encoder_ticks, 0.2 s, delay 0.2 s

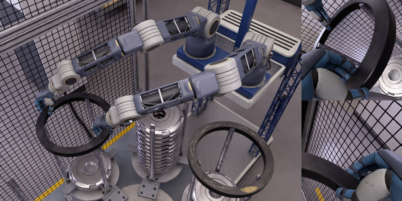R joints -2 70 -38 48 24 32 49, 950 -331 1043, 27 15 -95, 47 -88 0, 21, tips 12 23 104, 16 57 104, 3 57 105, -10 55 102. L joints 13 69 56 63 -29 42 -43, 841 -83 1042, 0 0 -100, -40 91 0, 22, tips 13 -22 104, 19 -56 105, 3 -57 105, -10 -59 102. Torso joints 654. Camera 1182 486 1940, -47 -46 -75, -70 72 0
2027,2839,1610,2599,2319,2416,2611,21,12,23,104,16,57,104,3,57,105,-10,55,102,2199,2830,2686,2763,1723,2527,1556,22,13,-22,104,19,-56,105,3,-57,105,-10,-59,102,654

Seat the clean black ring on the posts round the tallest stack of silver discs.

2030,2808,1605,2584,2311,2457,2608,7,17,58,86,17,36,97,4,44,100,-10,47,99,2199,2795,2695,2752,1739,2562,1565,7,17,-57,86,16,-32,95,4,-44,100,-10,-52,100,655
